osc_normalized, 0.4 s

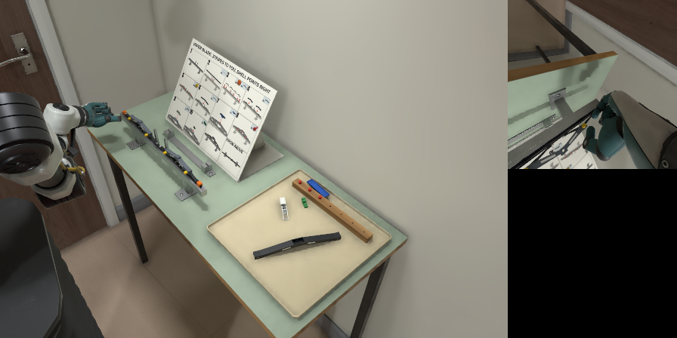R 576 -422 103, -2 -97 -24, 85 11 -51, 7, tips 17 31 106, 18 63 108, 7 44 74, -10 40 65, -22 39 59. Base. Camera -604 -260 916, 64 -35 -68, -48 -88 0

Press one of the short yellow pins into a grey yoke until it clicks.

[-0.007, -0.002, 0.081, 0.365, -0.417, -0.492, 0.84, 0.000, 0.000, 0.000, 0.000, 0.000, 0.000, 0.000, 0.000, 0.000, 0.000, 0.000, 0.000, 0.000, 0.000, 0.000, 0.000, 0.000, 0.000]
